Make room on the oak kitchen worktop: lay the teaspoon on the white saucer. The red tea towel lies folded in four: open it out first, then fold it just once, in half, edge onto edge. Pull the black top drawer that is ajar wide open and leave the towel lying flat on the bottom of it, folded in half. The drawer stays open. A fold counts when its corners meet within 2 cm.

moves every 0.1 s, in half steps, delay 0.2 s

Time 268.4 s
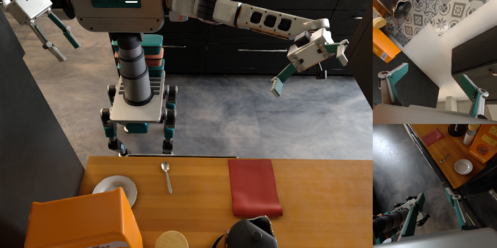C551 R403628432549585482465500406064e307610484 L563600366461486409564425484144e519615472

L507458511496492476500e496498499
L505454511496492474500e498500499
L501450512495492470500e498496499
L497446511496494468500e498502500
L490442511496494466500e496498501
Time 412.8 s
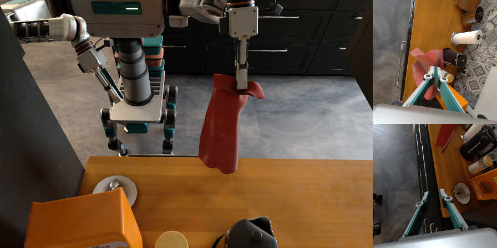C551 R435672424549576457502450414031e321636469 L532617382510590457499456410003e524610478

R500502498
hold
hold
hold
hold
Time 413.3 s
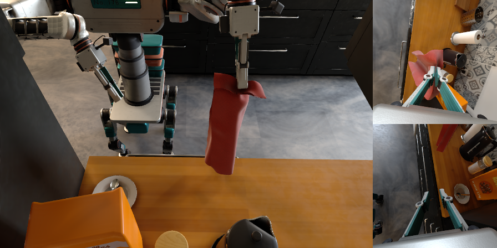C551 R435671424549576458502451413031e321633470 L532617382510590457499457410003e523609477

hold
hold
hold
hold
hold
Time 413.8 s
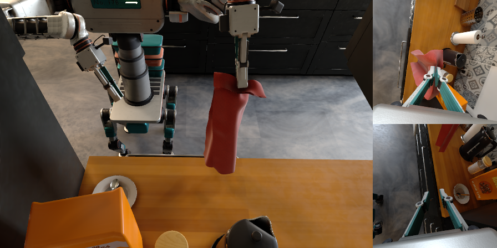C551 R435670424549576458502450413031e321633470 L532616382510590457499457410003e523608477

hold
hold
hold
hold
hold
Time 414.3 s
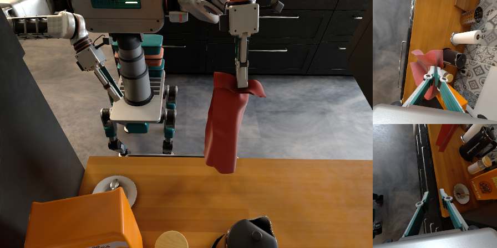C551 R435670424549576458502450413031e321633470 L532616382510590457499457410003e523608477

hold
hold
hold
hold
hold
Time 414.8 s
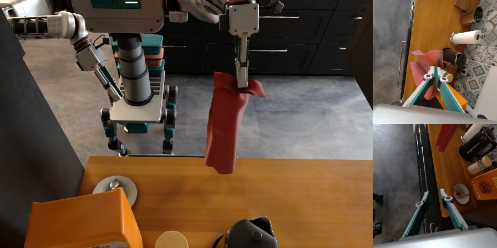C551 R435670424549576458502450413031e321633470 L532616382510590457499457410003e523608477

hold
hold
hold
hold
hold
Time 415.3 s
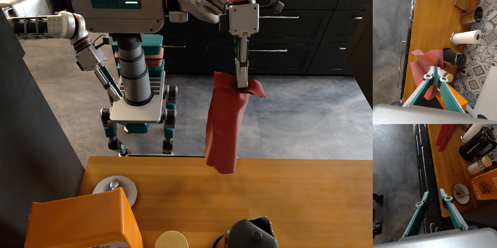C551 R435670424549576458502450413031e321633470 L532616382510590457499457410003e523608477

hold
hold
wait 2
R507528494504502501500
R513558487508506500500
R523594478513510501500
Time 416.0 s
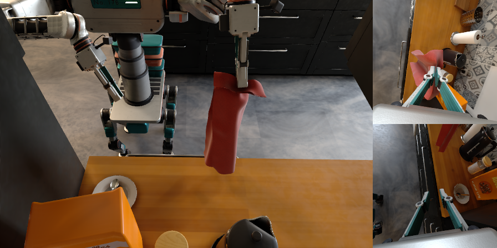C551 R435670424549576458502450413031e321633470 L532616382510590457499457410003e523608477

R528614473516512500500
R532628470517514502500
R532634472517514502500
R534636471517514502500
R534636469517514502500
